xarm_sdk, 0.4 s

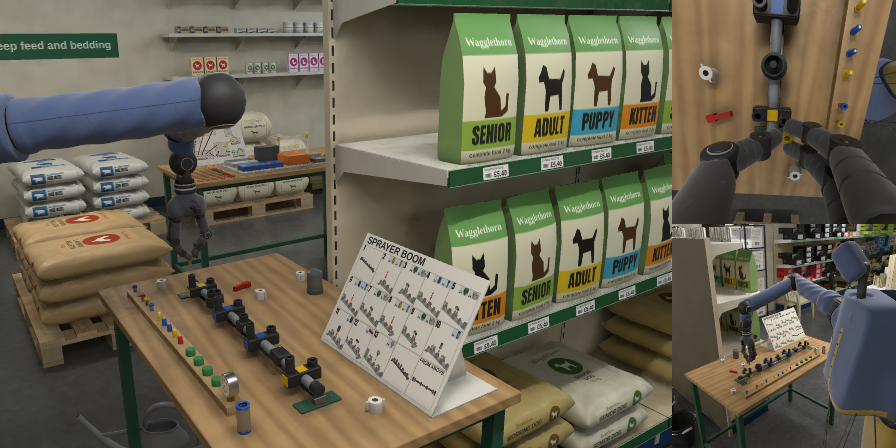R 615 -493 1010, 0 0 -100, -73 69 0, 1, tips 0 -13 176, 15 10 178, -15 10 178. Base. Camera -947 -1317 1584, 93 23 -28, 24 -97 -1
arm.set_servo_cartesian([614.9, -493.1, 1010.5, 179.7, 0.1, -133.4])
arm.set_gripper_position(5)
arm.move_thumb(0.0, -13.3, 176.1)
arm.move_index(15.2, 10.0, 177.8)
arm.move_middle(-15.2, 10.0, 178.2)
base.move(0.0, 0.0, 0.0)

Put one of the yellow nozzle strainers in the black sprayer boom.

arm.set_servo_cartesian([615.4, -495.7, 1004.2, 180.0, 0.0, -133.5])
arm.set_gripper_position(0)
arm.move_thumb(0.0, -10.7, 174.9)
arm.move_index(15.2, 7.1, 176.9)
arm.move_middle(-15.2, 6.9, 176.4)
